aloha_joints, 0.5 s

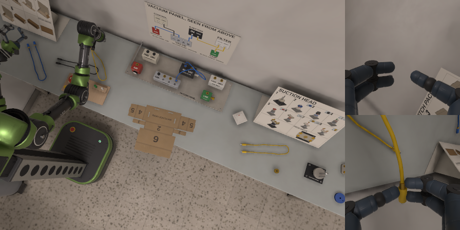R joints -9 37 82 -7 -102 -92, 705 -62 155, 16 58 -80, -30 80 52, 6, tips 0 -12 127, 12 11 130, -12 11 130. L joints 20 -17 134 52 -51 -35, 534 250 323, 84 -16 52, 46 -30 -84, 23, tips 0 20 130, 12 -19 130, -12 -19 131. Torso joints 639. Base. Camera 173 -803 1438, 21 8 -97, 39 -92 0
[0.353, -0.304, 2.346, 0.915, -0.893, -0.615, 0.18, 0.000, 0.020, 0.130, 0.012, -0.019, 0.130, -0.012, -0.019, 0.131, -0.150, 0.645, 1.437, -0.121, -1.775, -1.608, 0.05, 0.000, -0.012, 0.127, 0.012, 0.011, 0.130, -0.012, 0.011, 0.130, 0.639, 0.000, 0.000, 0.000]

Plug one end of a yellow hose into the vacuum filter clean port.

[0.352, -0.305, 2.346, 0.914, -0.892, -0.614, 0.18, 0.000, 0.021, 0.129, 0.012, -0.019, 0.130, -0.012, -0.020, 0.130, 0.048, 0.635, 1.725, 0.488, -1.877, -1.223, 0.00, 0.000, -0.005, 0.123, 0.012, 0.005, 0.127, -0.012, 0.005, 0.127, 0.639, 0.000, 0.000, 0.000]
